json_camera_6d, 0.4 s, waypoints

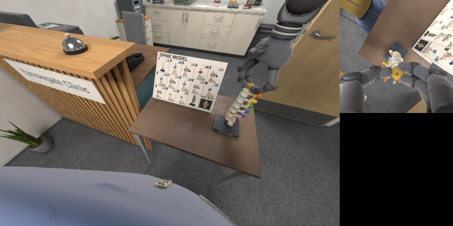R 318 -104 459, 1 64 77, -22 -75 62, 14, tips 0 -21 158, 15 12 160, -15 19 159. Base. Camera 575, 0 -63 -78
{"arm": {"position": [0.318, -0.104, 0.459], "rotation": [-0.977, 0.169, -0.133, -0.215, -0.752, 0.623], "gripper": 0.014, "thumb": [0.000, -0.021, 0.158], "index": [0.015, 0.012, 0.160], "middle": [-0.015, 0.019, 0.159]}, "base": [0.000, 0.000, 0.000]}

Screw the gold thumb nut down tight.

{"arm": {"position": [0.319, -0.104, 0.458], "rotation": [-0.978, 0.164, -0.129, -0.209, -0.753, 0.625], "gripper": 0.022, "thumb": [0.000, -0.025, 0.158], "index": [0.015, 0.017, 0.160], "middle": [-0.015, 0.023, 0.160]}, "base": [0.000, 0.000, 0.000]}
